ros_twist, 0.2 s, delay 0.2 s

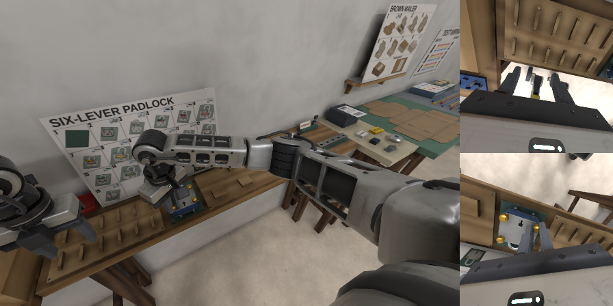R 441 -8 57, 0 0 -100, -58 82 1, 14. L 411 207 92, 0 0 -100, 6 -100 0, 61. Base. Camera 117 -36 487, 70 -32 -64, -42 -91 0

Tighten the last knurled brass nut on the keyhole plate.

right_twist: {linear: {x: 0.000, y: 0.001, z: 0.004}, angular: {x: -0.03, y: 0.03, z: -1.87}}
right_gripper: {position: 0.028}
left_twist: {linear: {x: 0.000, y: 0.000, z: 0.000}, angular: {x: 0.00, y: 0.00, z: 0.00}}
left_gripper: {position: 0.061}
cmd_vel: {linear: {x: 0.000, y: 0.000}, angular: {z: 0.00}}
